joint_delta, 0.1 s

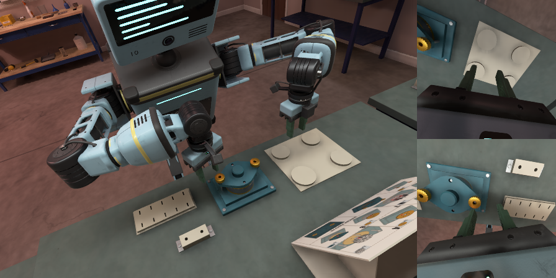R joints 125 17 -85 103 -82 96 65, 442 -19 141, 1 0 -100, 36 -93 0, 46. L joints 141 63 -101 119 103 -94 64, 432 303 153, 0 0 -100, -16 99 0, 44. Torso joints 383. Base. Camera 883 -104 676, -72 18 -67, 37 91 -16

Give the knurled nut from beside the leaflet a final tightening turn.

R506561507541513509482500 L499500499500499501500500
